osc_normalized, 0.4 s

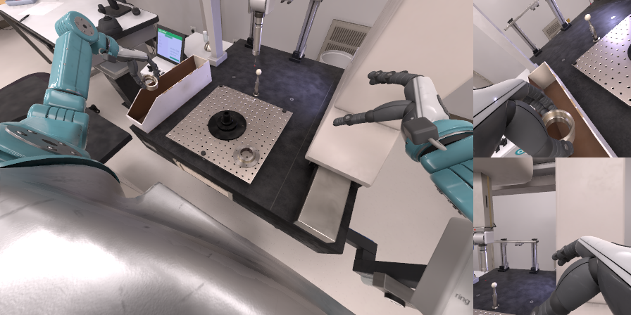R 515 -37 327, 40 70 -58, 90 -18 40, 96, tips 15 -12 123, 21 106 124, 4 106 125. L 471 631 161, 1 -7 -100, -100 2 -1, 50, tips 16 -13 124, 21 -77 125, 4 -78 125. Camera 158 35 547, 43 26 -86, 52 -85 0

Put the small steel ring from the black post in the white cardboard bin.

[0.000, 0.000, 0.000, 0.000, 0.000, 0.000, -1.00, 0.000, 0.000, 0.000, 0.000, 0.000, 0.000, 0.000, 0.000, 0.000, -0.006, 0.030, -0.005, 0.022, 0.009, -0.026, 0.27, 0.000, 0.000, 0.000, 0.000, 0.000, 0.000, 0.000, 0.000, 0.000]
